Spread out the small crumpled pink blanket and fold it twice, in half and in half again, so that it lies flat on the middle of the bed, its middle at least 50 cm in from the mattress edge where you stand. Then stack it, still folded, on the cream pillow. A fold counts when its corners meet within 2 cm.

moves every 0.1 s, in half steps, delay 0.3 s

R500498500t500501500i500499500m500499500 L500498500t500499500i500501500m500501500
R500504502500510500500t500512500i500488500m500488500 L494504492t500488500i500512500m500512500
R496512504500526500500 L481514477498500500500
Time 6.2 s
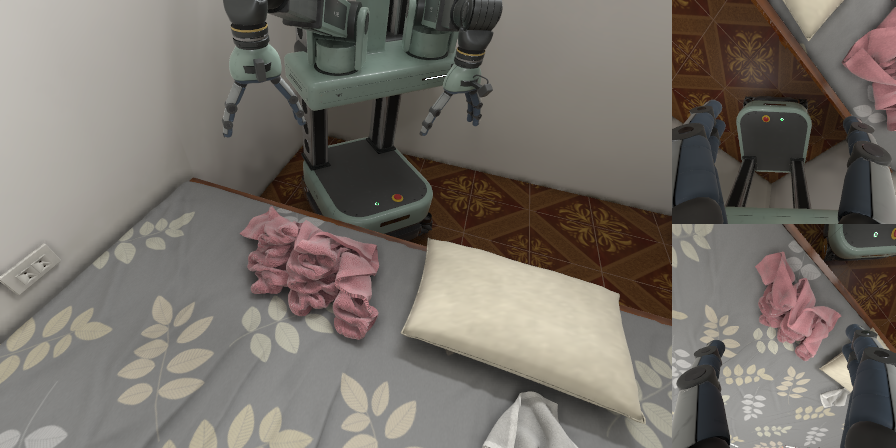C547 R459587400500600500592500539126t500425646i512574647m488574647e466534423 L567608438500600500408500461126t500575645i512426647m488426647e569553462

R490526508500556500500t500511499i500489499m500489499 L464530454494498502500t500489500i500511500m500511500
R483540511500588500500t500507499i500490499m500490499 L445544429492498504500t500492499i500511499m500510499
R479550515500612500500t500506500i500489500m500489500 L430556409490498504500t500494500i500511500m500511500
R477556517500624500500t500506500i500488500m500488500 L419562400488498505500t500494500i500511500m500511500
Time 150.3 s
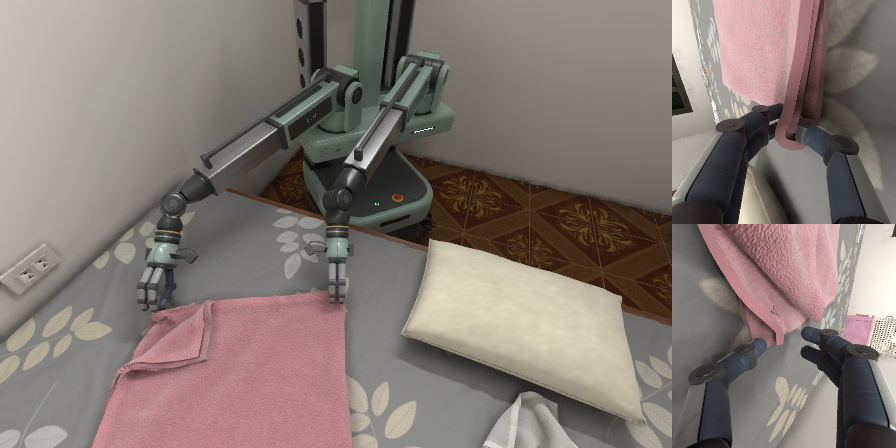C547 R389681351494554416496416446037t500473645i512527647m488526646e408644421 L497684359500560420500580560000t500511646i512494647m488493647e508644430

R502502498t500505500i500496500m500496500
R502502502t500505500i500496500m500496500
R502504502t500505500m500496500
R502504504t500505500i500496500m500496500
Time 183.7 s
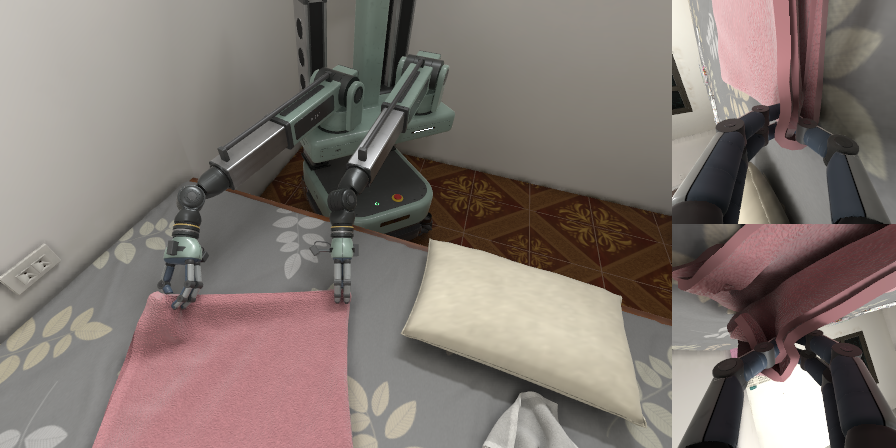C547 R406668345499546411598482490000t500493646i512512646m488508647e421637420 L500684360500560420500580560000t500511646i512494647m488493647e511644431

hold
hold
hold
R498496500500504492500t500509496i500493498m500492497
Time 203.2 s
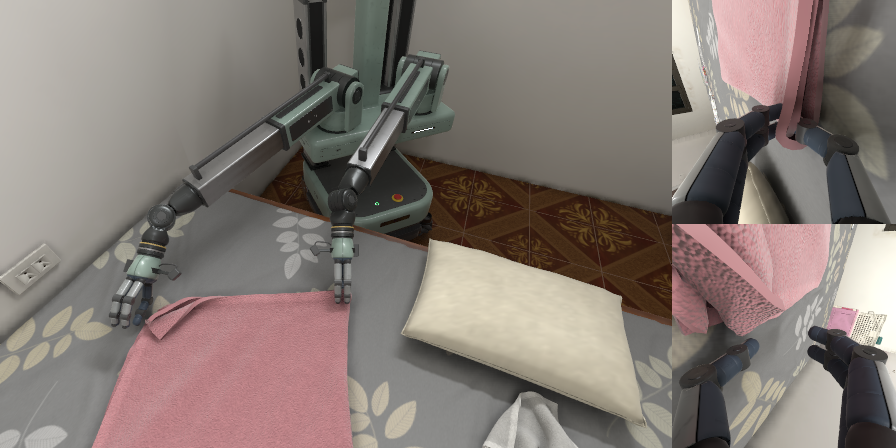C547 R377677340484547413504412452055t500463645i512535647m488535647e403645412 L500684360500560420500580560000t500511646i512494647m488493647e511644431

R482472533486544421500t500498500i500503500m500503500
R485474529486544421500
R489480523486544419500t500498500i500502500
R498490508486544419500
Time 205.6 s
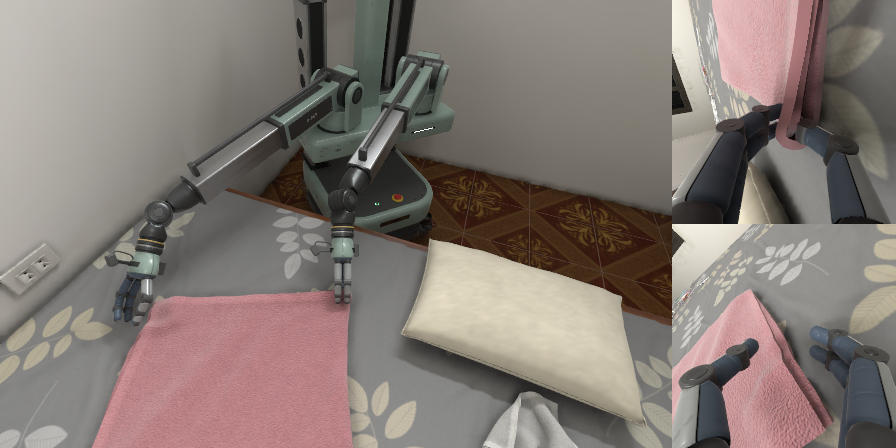C547 R378677341487547413423551539054t500464645i512535647m488535647e403644413 L500684360500560420500580560000t500511646i512494647m488493647e511644431

R502508496t500504500
R502502500498502496500t500500501i500500501m500500501
Ri500499500m500499500
Rt500499500
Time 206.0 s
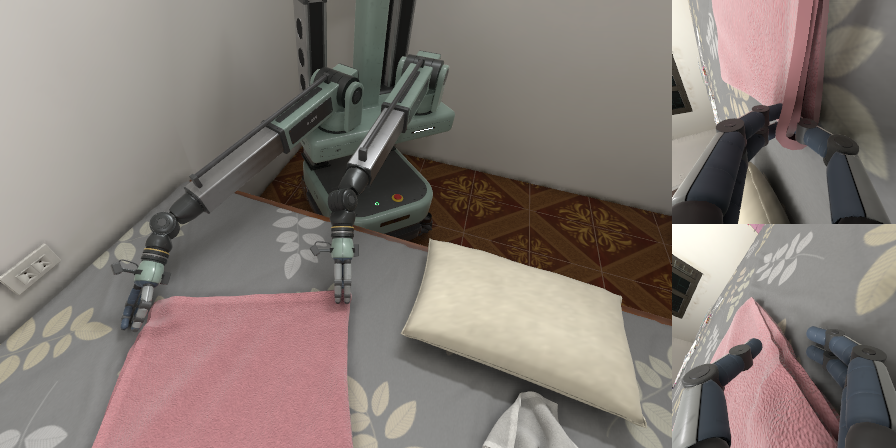C547 R379682339487539409436567537046t500468645i512531647m488531647e402653414 L500684360500560420500580560000t500511646i512494647m488493647e511644431

Ri500499500m500501500
Rm500501500
hold
Rm500502500
Re502504498 L502496502e500500502
R504498498
Re502506500 Le500502502
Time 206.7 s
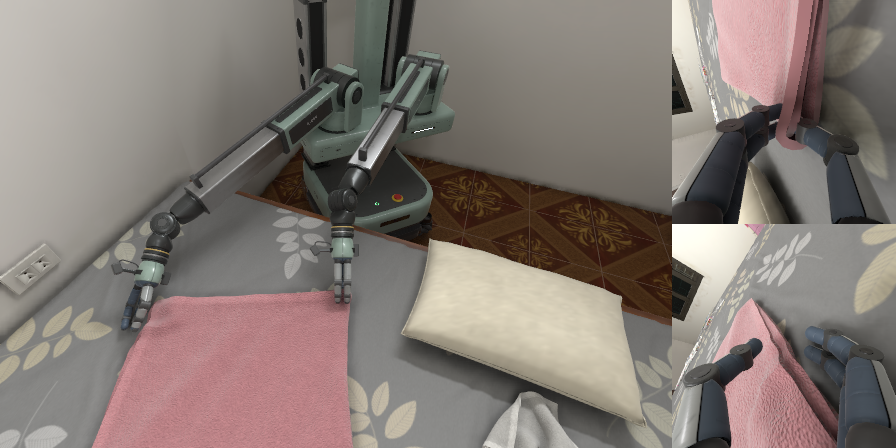C547 R378682339488539409437568537045t500468645i512531647m488530647e402654414 L500684360500560420500580560000t500511646i512494647m488493647e511644431

Rm500503500e502506500 Le500502500
Re502508500 Le500506500
Re502508500 Le500504500
Re502508500 Le500506500
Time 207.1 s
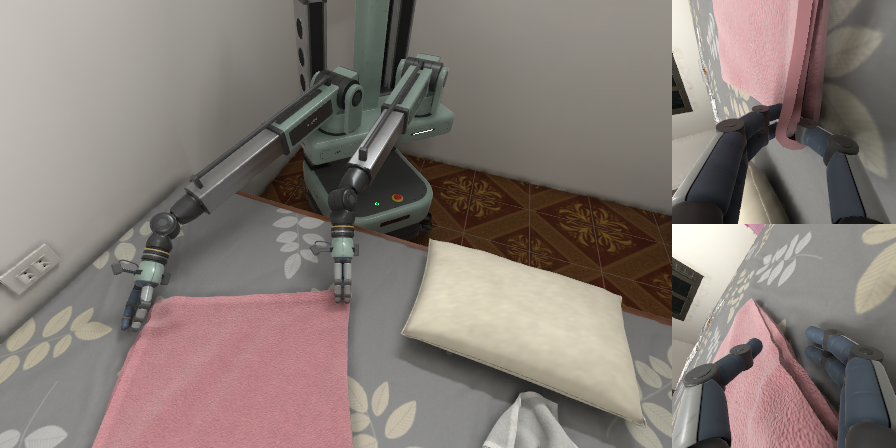C547 R379682339488539409437568537046t500468645i512531647m488530646e402654414 L500684360500560420500580560000t500511646i512494647m488493647e511644431

Rm500502501e502508500 Le500506500
Re502510500 Le500506500
Rm500502501e502510500 Le500506500
Re502510500 Le500508500
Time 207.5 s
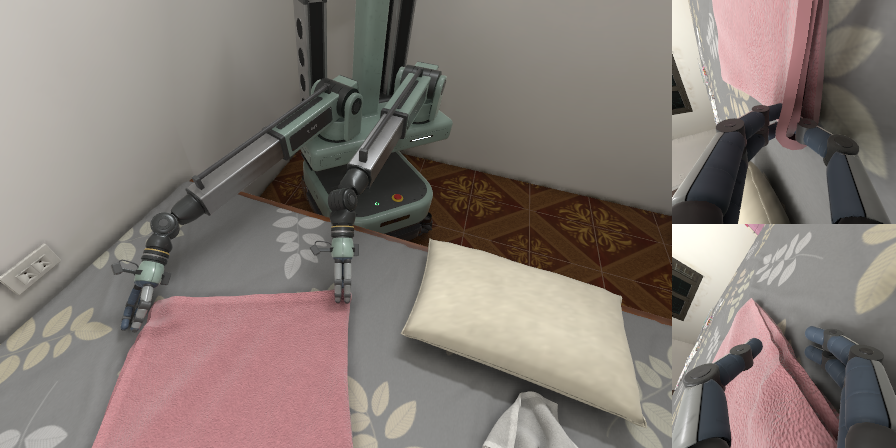C547 R379682339488539409437568537046t500468645i512531647m488531646e402655414 L500684360500560420500580560000t500511646i512494647m488493647e512645431

Rm500502500e502510500 Le500506500
Re502510500 Le500508500
R504500500e502510500 Le500506500
hold
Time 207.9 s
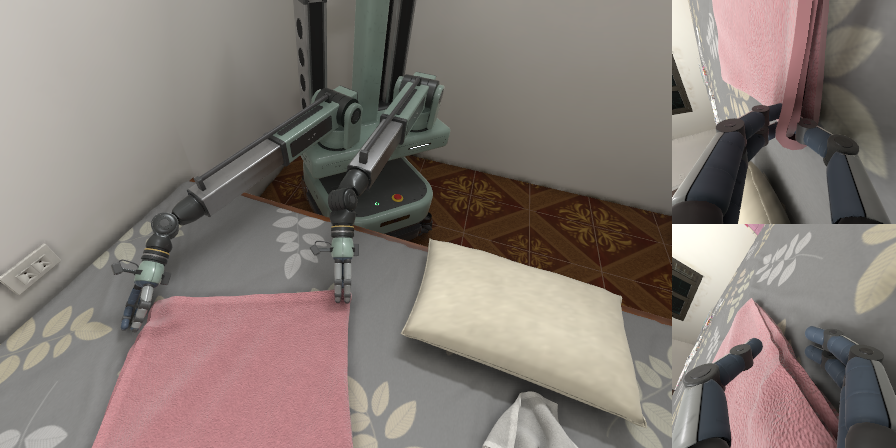C547 R379682339488539409437568538046t500468645i512531647m488531647e402656414 L500684360500560420500580560000t500511646i512494647m488493647e511647431

Re502508500 L500498500e500504500
hold
R504502500 L502502500
hold
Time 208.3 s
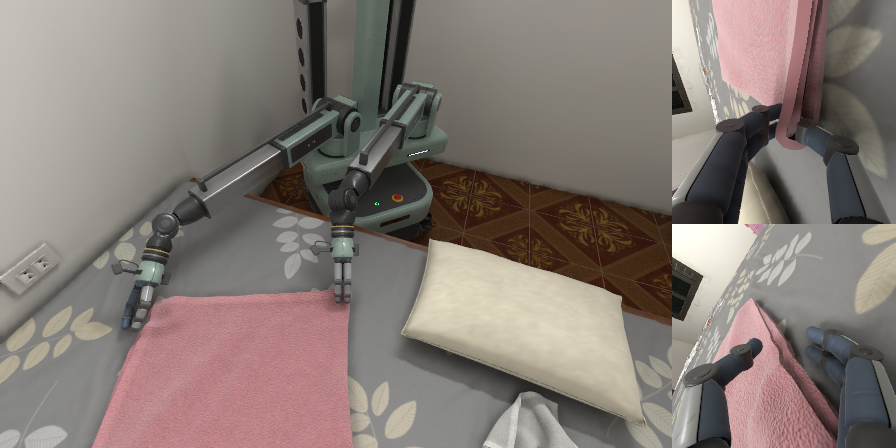C547 R379682339488539409437568537046t500468645i512531647m488531647e402657414 L500684360500560420500580560000t500511646i512494647m488493647e511648431

hold
R507506486502498510500t500501500i500499500m500501500
R513512471505494522500
R516516459507492530500m500501500
R518516457507492530500m500501501
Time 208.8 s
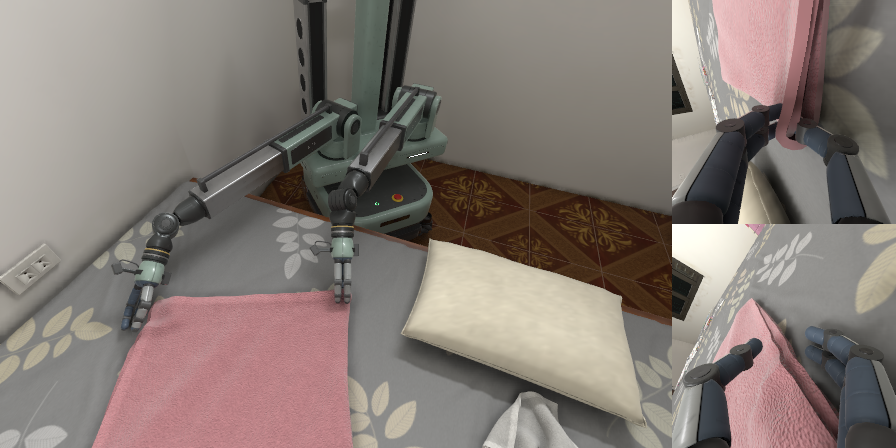C547 R379682339488539409436568537046t500468645i512531647m488531647e403658414 L500684360500560420500580560000t500511646i512494647m488493647e511648431

R518516467
R519514479502496510500m500502501
R519512489
R520512491
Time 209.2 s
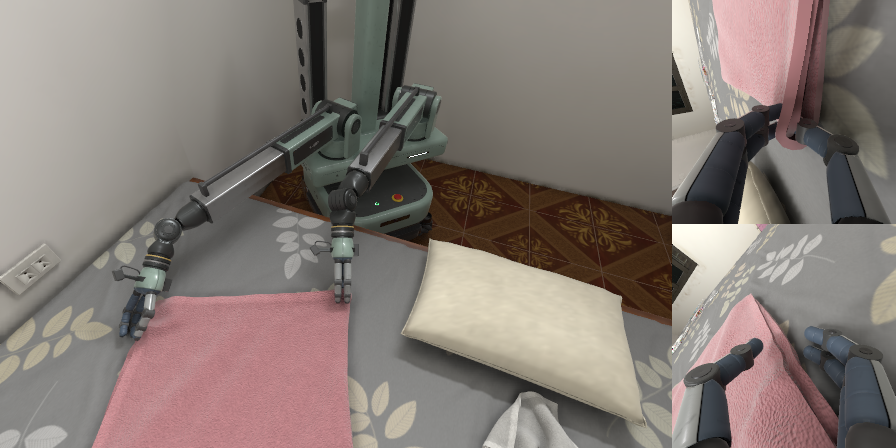C547 R381684333484540410425554537044t500468645i512530647m488529646e406658408 L500684360500560420500580560000t500511646i512494647m488493647e511648431

R522510493
R522508495
hold
hold
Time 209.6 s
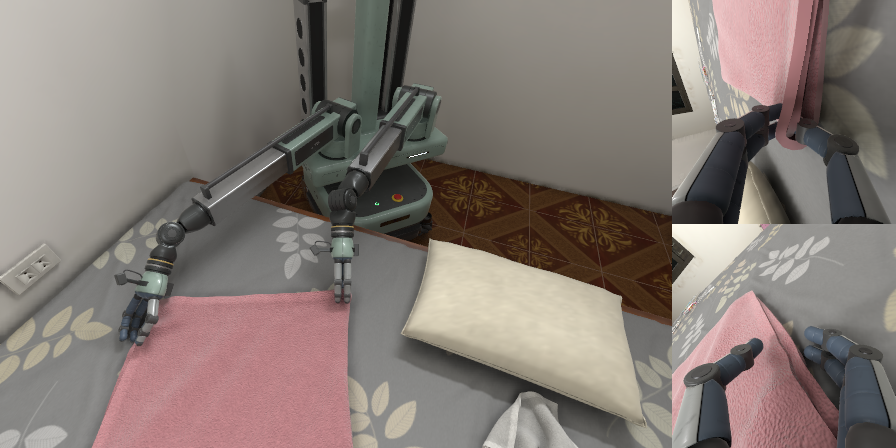C547 R382683332483540410423551537044t500468645i512530647m488530647e407658407 L500684360500560420500580560000t500511646i512494647m488493647e511648431

Rm500501500
hold
hold
R510502498
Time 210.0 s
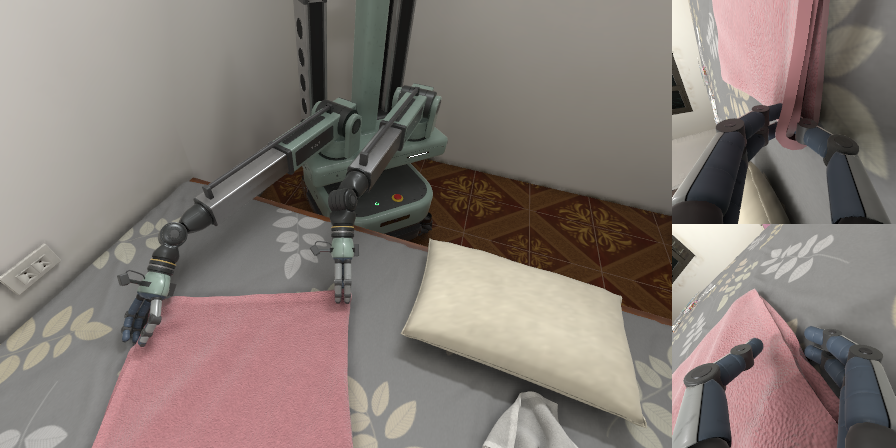C547 R384683332484541410422551537045t500468645i512530647m488531647e408658407 L500684360500560420500580560000t500511646i512494647m488493647e512648431

R512496499m500499500
R514490499
R514484499
R516478501
R516476501
hold
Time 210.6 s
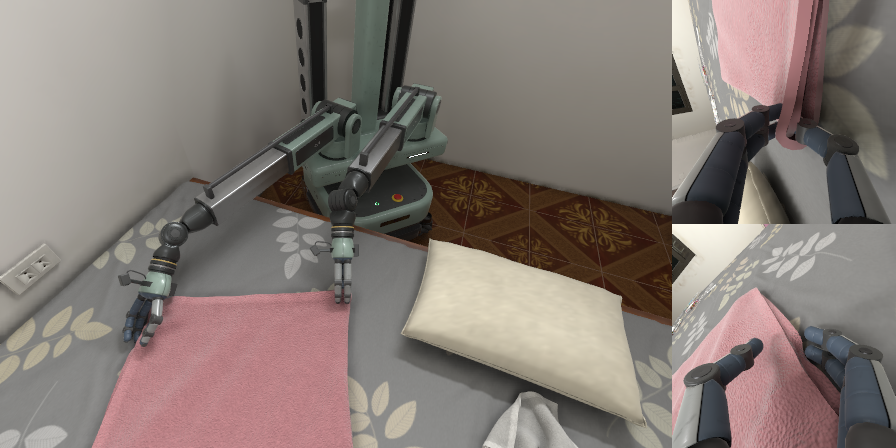C547 R385683332485541410423552537045t500468645i512530647m488531647e409657407 L500684360500560420500580560000t500511646i512494647m488493647e512648431

hold
hold
hold
R506490498
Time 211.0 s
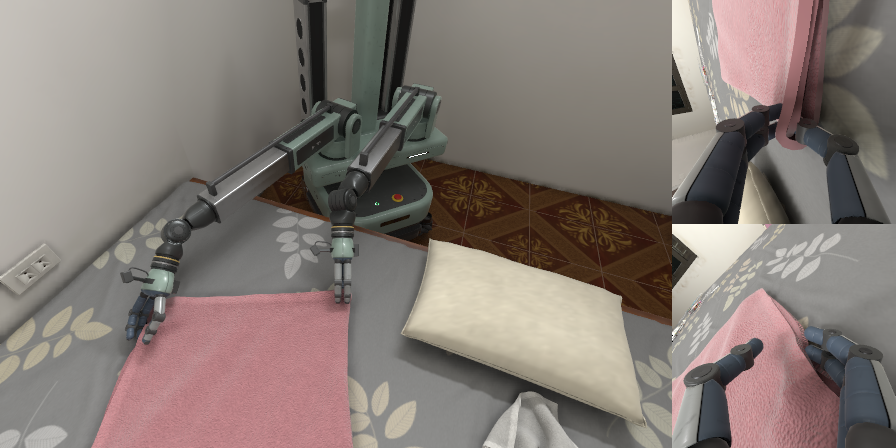C547 R387680332485541410423553537045t500468645i512530647m488531647e411655407 L500684360500560420500580560000t500511646i512494647m488493647e511648431

R510484496
R514476493
R516476491
R516474489
R516474489
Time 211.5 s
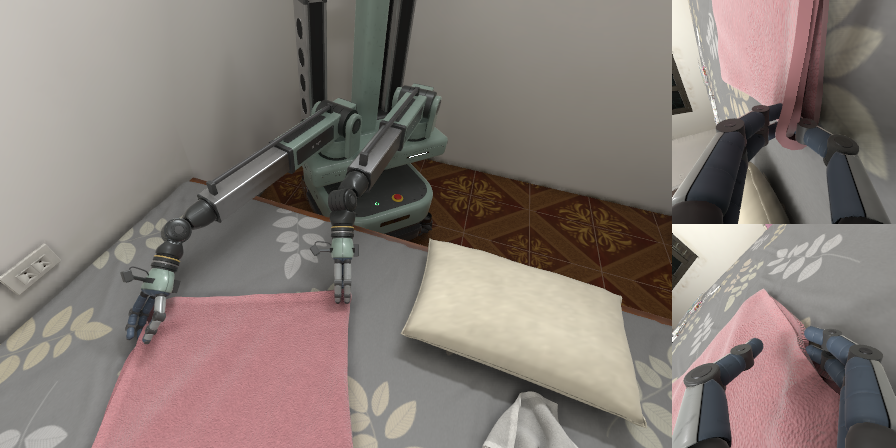C547 R388679331485541410423553537045t500468645i512530647m488530647e412654407 L500684360500560420500580560000t500511646i512494647m488493647e511648431

R512480491
hold
hold
hold
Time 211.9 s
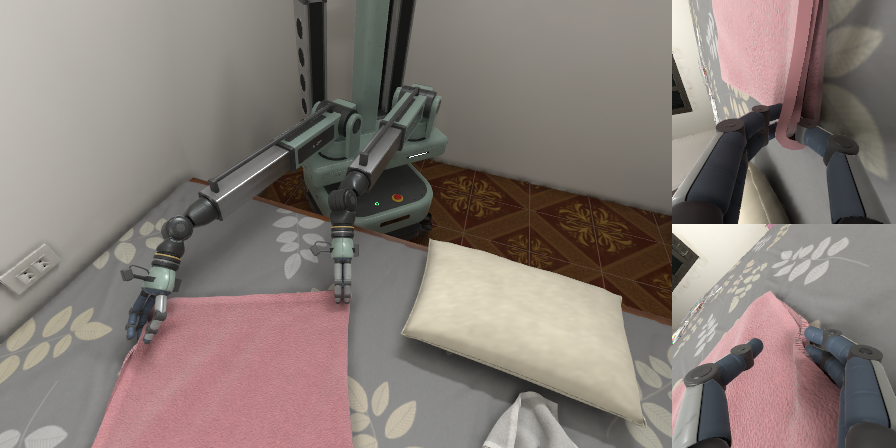C547 R390675330485541410423553537045t500468645i512530647m488530647e414650405 L500684360500560420500580560000t500511646i512494647m488493647e511648431

R502496494
R501496488
R497500486
R492506490
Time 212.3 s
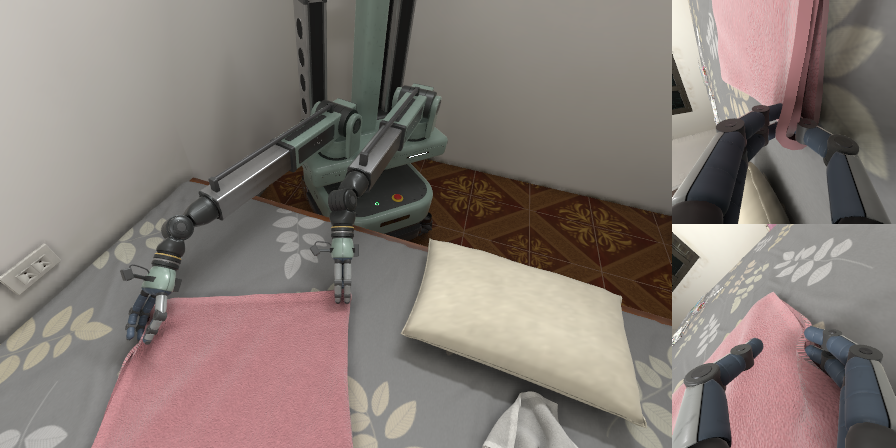C547 R391674329485541410423553537045t500468645i512530647m488530647e415649405 L500684360500560420500580560000t500511646i512494647m488493647e511648431

R486512497498502500500
R482514499496506500500
R480514501494508502500
R480512501494510502500
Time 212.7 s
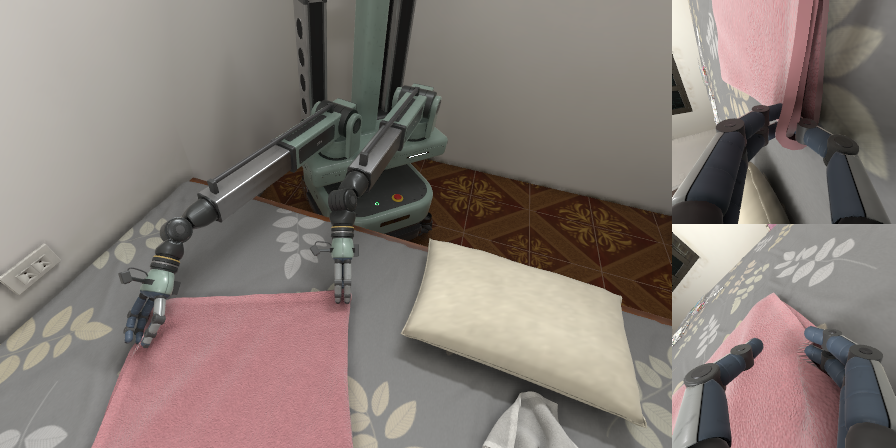C547 R390675327485541410423553537045t500468645i512530647m488530647e413651403 L500684360500560420500580560000t500511646i512494647m488493647e511648431

R478508503494510502500
R478506503494508500500
R478502507
R479496511
